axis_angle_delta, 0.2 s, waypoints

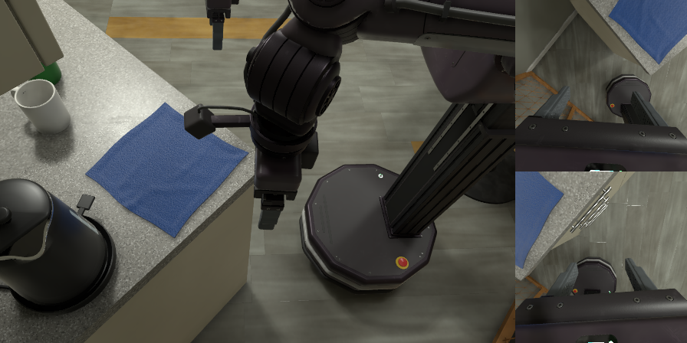R 578 -118 1045, 6 4 -100, 9 -100 -3, 74. L 499 339 1162, 4 -1 -100, -7 -100 1, 96. Camera 547 584 1613, -7 -51 -86, -100 5 5

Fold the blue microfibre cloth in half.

right position: 1.7 1.6 -0.7; rotation: 0.24 -0.57 0.78 8.3; gripper: 3.4
left position: 0.3 -3.2 -2.6; rotation: -0.19 -0.61 -0.77 5.9; gripper: 5.6
